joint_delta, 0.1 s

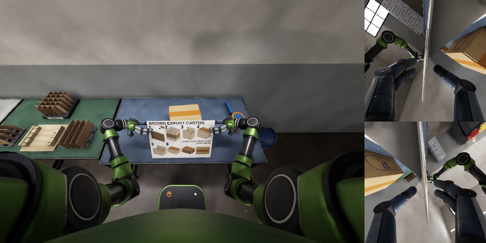R joints 25 5 97 60 -91 -151, 488 -183 219, -14 96 -22, -87 -1 50, 34, tips 0 -26 145, 12 25 146, -12 25 147. L joints 28 5 97 61 -92 -151, 482 199 219, -12 -97 -21, 87 1 -50, 34, tips 0 26 146, 12 -25 146, -12 -25 146. Torso joints 696. Base. Head 0 57. Camera 103 0 889, 54 0 -84, 0 -100 0

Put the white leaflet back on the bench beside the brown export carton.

R504503499501496499504t500498500i500501500m500501500 L504503497501496499504t500502500i500499500m500498500 B500500500 E501500
